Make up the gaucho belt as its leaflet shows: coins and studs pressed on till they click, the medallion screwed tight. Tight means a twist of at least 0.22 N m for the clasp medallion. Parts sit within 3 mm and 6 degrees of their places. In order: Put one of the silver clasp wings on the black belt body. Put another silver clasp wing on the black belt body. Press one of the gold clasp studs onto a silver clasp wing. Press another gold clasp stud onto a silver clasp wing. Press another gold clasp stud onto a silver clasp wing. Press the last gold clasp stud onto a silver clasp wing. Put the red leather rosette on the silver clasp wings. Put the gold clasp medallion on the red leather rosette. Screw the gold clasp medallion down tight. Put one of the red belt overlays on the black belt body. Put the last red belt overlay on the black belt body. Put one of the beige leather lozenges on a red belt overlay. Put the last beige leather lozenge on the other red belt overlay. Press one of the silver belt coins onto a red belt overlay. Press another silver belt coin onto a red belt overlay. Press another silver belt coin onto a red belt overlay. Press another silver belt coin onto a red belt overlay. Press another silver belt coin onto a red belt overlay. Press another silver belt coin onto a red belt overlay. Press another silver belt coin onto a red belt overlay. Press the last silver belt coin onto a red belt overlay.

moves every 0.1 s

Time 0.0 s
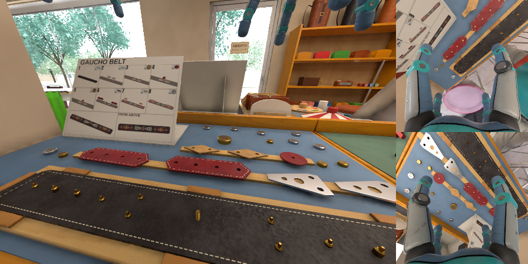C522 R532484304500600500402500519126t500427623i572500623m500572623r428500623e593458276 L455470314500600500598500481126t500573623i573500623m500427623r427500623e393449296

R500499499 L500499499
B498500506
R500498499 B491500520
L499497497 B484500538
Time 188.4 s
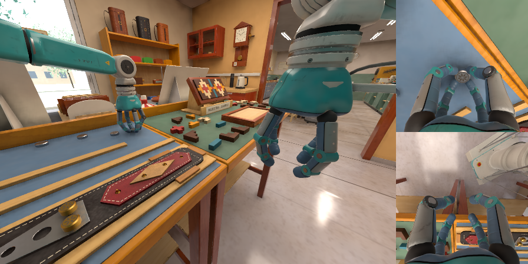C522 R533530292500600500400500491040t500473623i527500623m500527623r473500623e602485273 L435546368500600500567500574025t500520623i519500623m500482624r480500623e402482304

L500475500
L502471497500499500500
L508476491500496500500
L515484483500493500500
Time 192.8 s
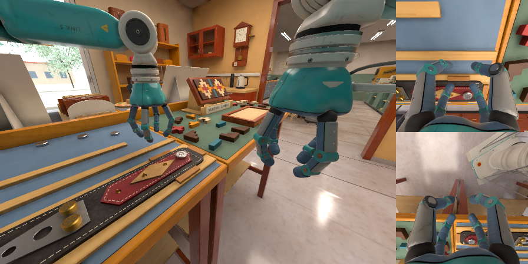C522 R533530292500600500400500491040t500473623i527500623m500527623r473500623e602485273 L465535331500600500494500600049t500531623i531500623m500469623r469500623e401476303

L454498529
L454500529
L454500530
L453499530
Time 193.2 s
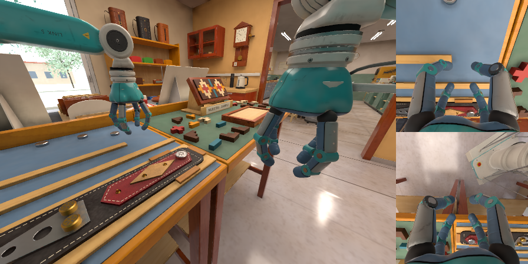C522 R533530292500600500400500491040t500473623i527500623m500527623r473500623e602485273 L445535344499600500494500600049t500531623i531500623m500469623r469500623e391475299

L452498531
L453497530
L456496527
L462497523500500500500
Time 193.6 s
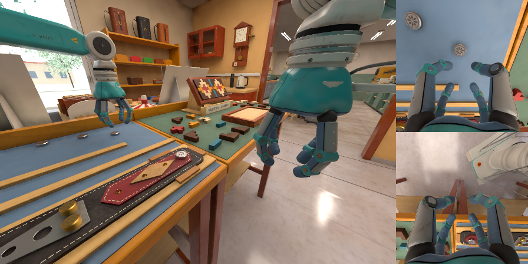C522 R533530292500600500400500491040t500473623i527500623m500527623r473500623e602485273 L426535357500600500494500600049t500531623i531500623m500469623r469500623e387475296

L474501515
L487505507
L495505503
L498503501
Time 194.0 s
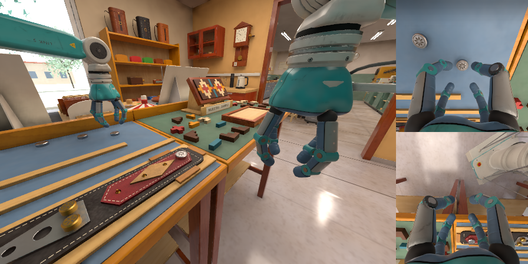C522 R533529292500600500400500491040t500473623i527500623m500527623r473500623e602484273 L420537360500600500494500600049t500531623i531500623m500469623r469500623e387476296

L499501500
hold
hold
L500509500t500496500i496500500m500504500r503500500
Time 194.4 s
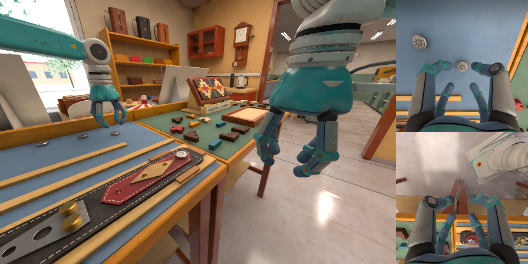C522 R533529292500600500400500491040t500473623i527500623m500527623r473500623e602484273 L420538360500600500494500600049t500531623i531500623m500469623r469500623e387476296

L499519501i495500500m500505500r504500500
L499521500t500495500i495500500m500505500
L500515499t500496500i495500500m500505500r504500500
R500498498 L501509498t500496500i495500500m500505500r504500500
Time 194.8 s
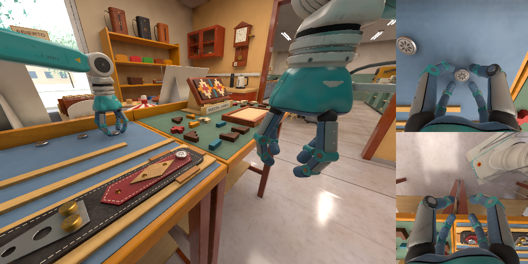C522 R533529292500600500400500491040t500473623i527500623m500527623r473500623e602484273 L420546360500600500494500600038t500526623i526500623m500474623r473500623e388480297

L501504499t500496500i495500500m500505500r504500500
L500501499t500496500i495500500m500505500r504500500
Lt500496500i495500500m500505500r504500500
Lt500496500i495500500m500505500r504500500
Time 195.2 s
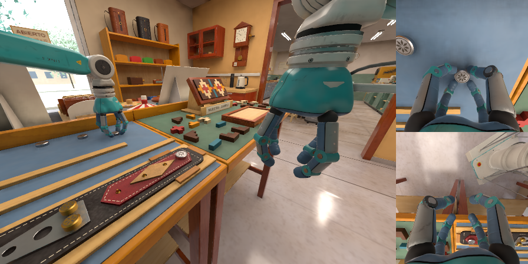C522 R533530292500600500400500491040t500473623i527500623m500527623r473500623e602485273 L420547360500600500494500600028t500521623i521500623m500479623r478500623e388481297

Lt500496500i495500500m500505500r504500500
Li495500500m500505500r504500500
Lt500501500i499500500m500501500r504500500
L500499500t500497499i496500498m500505498r503500499
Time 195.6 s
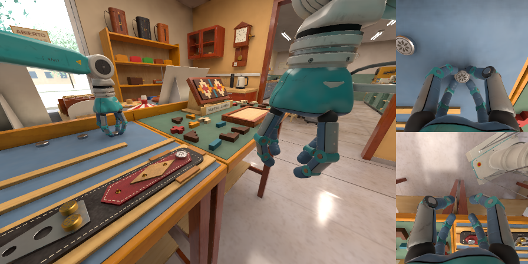C522 R533530292500600500400500491040t500473623i527500623m500527623r473500623e602485273 L420547360500600500494500600026t500520624i519500624m500481624r480500623e388481297

L500493499i495500498
L500485499
L500474498
L501469497i496500498
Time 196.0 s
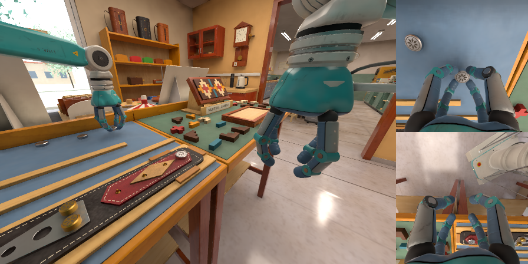C522 R533529292500600500400500491040t500473623i527500623m500527623r473500623e602484273 L420540360500600500494500600025t500519623i519500624m500481624r480500623e387478296

L506472493
L512480489
L521489481
L529494474
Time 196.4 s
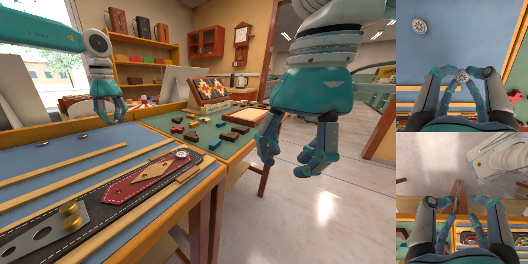C522 R533529292500600500400500491040t500473623i527500623m500527623r473500623e602484273 L427533354500600500494500600025t500519623i519500623m500481624r480500623e385474295

L535498468e500495500
L538500466
L539500465
L539501463
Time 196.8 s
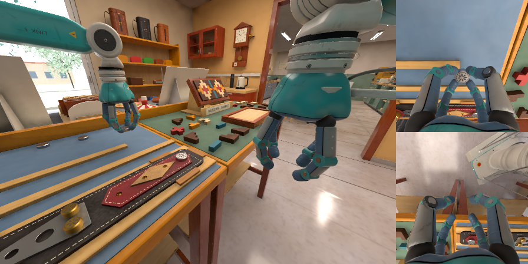C522 R533531292500600500400500491040t500473623i527500623m500527623r473500623e602485273 L444535340499600500494500600025t500519623i519500623m500481624r480500623e386474296

L539499464
L538497465
L537496466
L537497466
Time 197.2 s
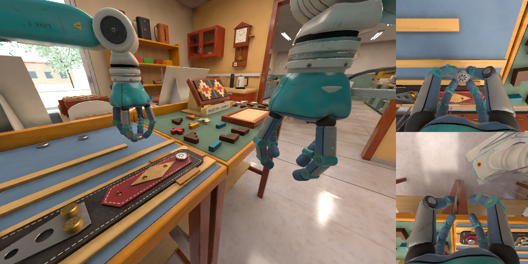C522 R533531292500600500400500491040t500473623i527500623m500527623r473500623e602485273 L460535325500600500494500600025t500519623i519500623m500481624r480500623e392475299

L537499465
L537501465e526502512
L534501468
L529501474
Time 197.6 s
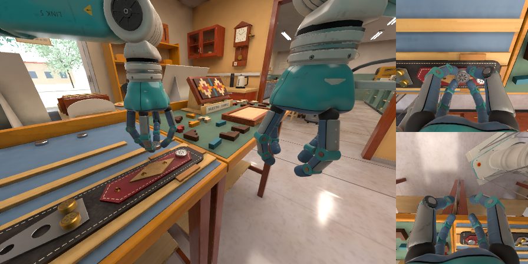C522 R533529292500600500400500491040t500473623i527500623m500527623r473500623e602484273 L475534312499600500494500600025t500519623i519500623m500481624r480500623e402475304

L519503483
L510509489
L503509495
L501506498
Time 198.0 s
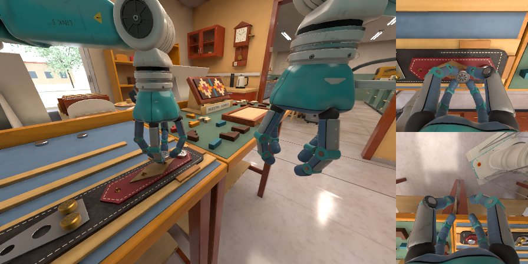C522 R533529292500600500400500491040t500473623i527500623m500527623r473500623e602484273 L479537308499600500494500600025t500519623i519500623m500481624r480500623e407477306

L500503499
L500501499
hold
hold
Li497500499r504501498
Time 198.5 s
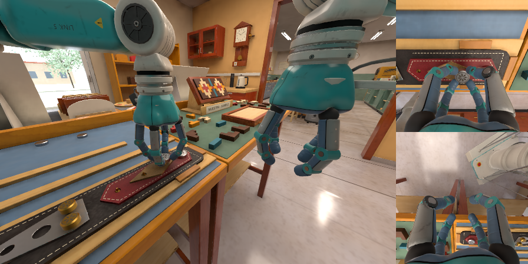C522 R533529292500600500400500491040t500473623i527500623m500527623r473500623e602484273 L479539308500600500494500600025t500519623i519500623m500481624r480500623e408478306

hold
hold
L500499500
L500500500
